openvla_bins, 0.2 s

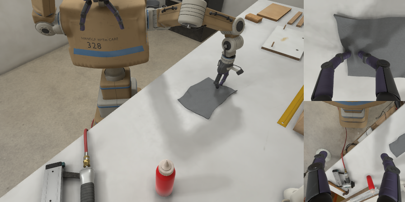R -187 -282 775, 0 69 72, 100 -5 5, 126, tips 0 -74 146, 0 74 147. L 345 -84 1050, 0 69 72, -72 50 -48, 16, tips 0 16 146, 0 -16 147. Camera 1569, 0 -69 -72

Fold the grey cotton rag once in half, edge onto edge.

128 128 128 128 128 128 255 128 128 128 128 128 128 128 128 128 128 128 128 13 128 126 128 128 130 128
